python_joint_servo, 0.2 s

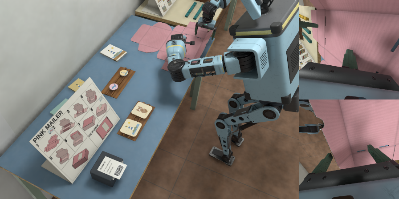R joints 128 35 -116 112 -89 68 -28, 454 -156 858, 0 0 -100, 98 20 0, 110. L joints 91 28 -83 91 -98 47 -112, 533 -7 816, 13 -64 -76, -16 75 -65, 0. Torso joints 406. Base. Camera -161 1326 2041, 38 -52 -77, -81 -59 0
right.servo_j([2.229, 0.617, -2.033, 1.949, -1.551, 1.187, -0.485])
right.gripper.move(0.110)
left.servo_j([1.594, 0.491, -1.445, 1.590, -1.708, 0.822, -1.955])
left.gripper.move(0.000)
torso.move(0.406)
base.move(0.000, 0.000, 0.000)

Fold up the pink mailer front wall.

right.servo_j([2.229, 0.615, -2.032, 1.941, -1.547, 1.188, -0.491])
left.servo_j([1.586, 0.481, -1.459, 1.563, -1.719, 0.825, -1.960])
